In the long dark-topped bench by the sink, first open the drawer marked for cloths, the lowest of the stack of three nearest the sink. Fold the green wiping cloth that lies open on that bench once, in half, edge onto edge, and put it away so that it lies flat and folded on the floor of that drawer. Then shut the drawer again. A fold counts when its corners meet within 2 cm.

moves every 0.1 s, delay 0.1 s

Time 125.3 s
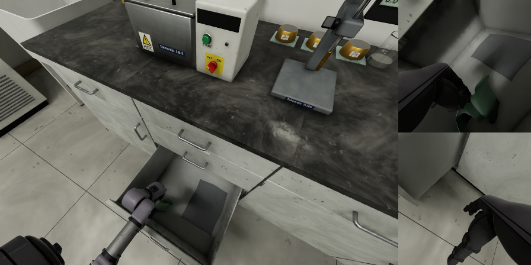C557 R556704195479590463544543579096t515488623i526605624m505606625r484606622l460602603e507635131 L448719289484598488435481426000t514461624i520452625m505454625r488457556l472460551e411647205 E529557

L505516507498509501500
L508522512498510502500
L509524516498508502500
L512525519497504503500
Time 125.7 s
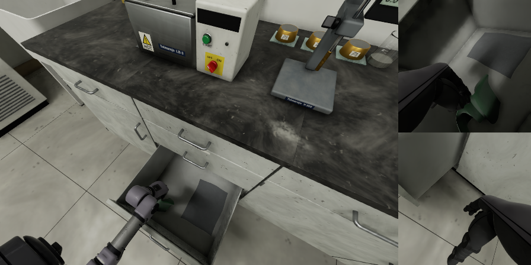C557 R556704195479590463544543579096t515488623i526605624m505606625r484606622l460602603e508635131 L450725292481597488429478433000t513461623i520452625m505453625r488457556l472460551e414649211 E529557

L513525521496501503500
L514524522496499504500
L514524522496498504500
L515524522495498505500
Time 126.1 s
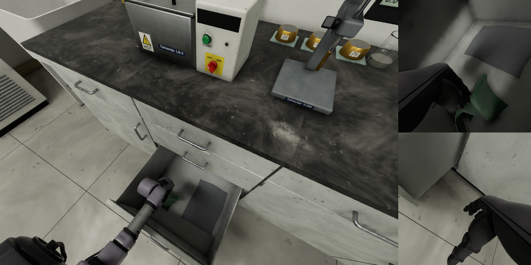C557 R556704195479590463544543579096t515488623i526605624m505606625r484606622l460602603e507635131 L454734299477596484428473437000t513461623i520452625m505453625r488457556l472460551e423654223 E529557

L514523521494499506500
L513522520494500507500
L513522519493499507500
L513522519493499508500
